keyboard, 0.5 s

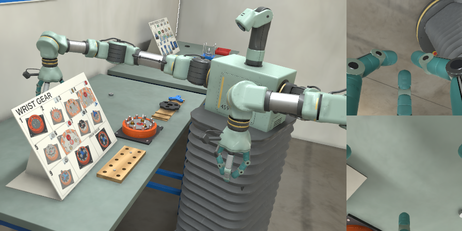R -446 565 1359, 0 100 0, 2 0 100, 137, tips 0 -76 146, 67 39 147, -66 38 147. L 218 536 870, 0 100 0, -66 0 75, 21, tips 0 18 146, 16 -9 147, -16 -9 147. Base. Camera 676, 4 39 92, 99 -11 0

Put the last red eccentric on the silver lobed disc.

L> x1 B 27 -23 7.4
